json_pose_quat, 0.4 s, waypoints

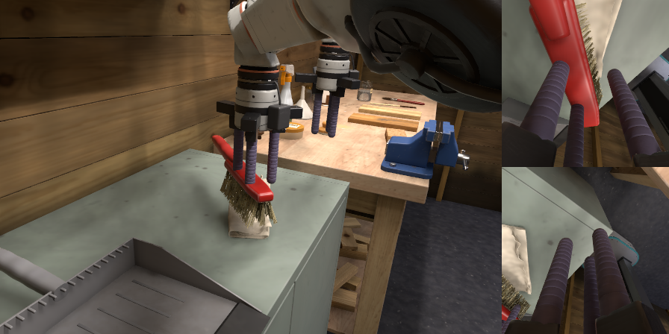R 619 -415 117, 0 0 -100, -13 -99 0, 30. L 663 -128 89, 0 0 -100, -68 -73 0, 52. Camera 420 409 340, 39 -85 -36, -90 -44 5
{"right": {"position": [0.619, -0.415, 0.117], "rotation": [0.002, 0.998, -0.063, -0.001], "gripper": 0.030}, "left": {"position": [0.663, -0.128, 0.089], "rotation": [0.001, -0.930, 0.368, 0.002], "gripper": 0.052}}

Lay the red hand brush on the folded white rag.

{"right": {"rotation": [0.003, 0.998, -0.062, -0.001]}, "left": {"position": [0.676, -0.169, 0.087], "rotation": [0.000, -0.867, 0.498, 0.000], "gripper": 0.040}}
